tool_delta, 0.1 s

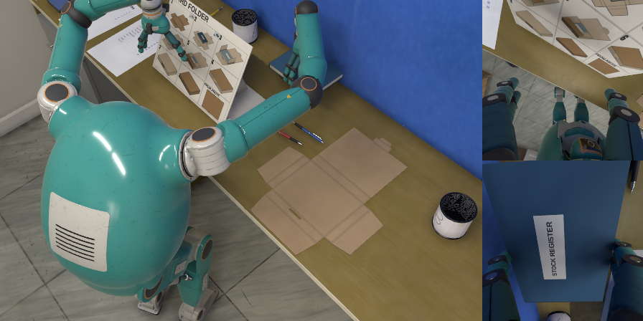R 134 1215 1285, 0 100 0, -76 0 -65, 126, tips 0 -85 140, 12 76 145, -12 76 145. L -318 1064 1235, 0 100 0, 92 0 -40, 126, tips 0 75 145, 12 -74 147, -12 -74 147. Base. Camera 1302, -5 80 60, 100 7 0

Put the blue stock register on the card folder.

R524507498t500532510i500475507m500477506 L500500500 B500500500
